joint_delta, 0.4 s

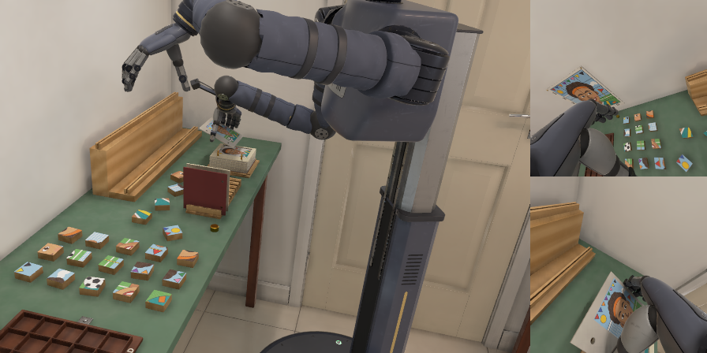R joints -11 22 21 114 -16 -104 94, 332 -528 892, 16 -9 -98, -37 -93 3, 96, tips 15 -22 118, 21 113 120, 4 110 123, -13 111 120, -28 104 102. L joints 99 16 -85 106 64 -94 88, 508 -30 1182, 0 0 -100, -100 0 0, 96, tips 15 12 123, 21 -106 124, 4 -106 125, -13 -107 122, -28 -104 102. Torso joints 794. Base. Camera 466 1025 1470, -17 -89 -42, -98 15 8

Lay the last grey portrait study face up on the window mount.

R530505482449493396409500t497505501i500493503m500495501r501494502 L500500500500500500500500 B500500500
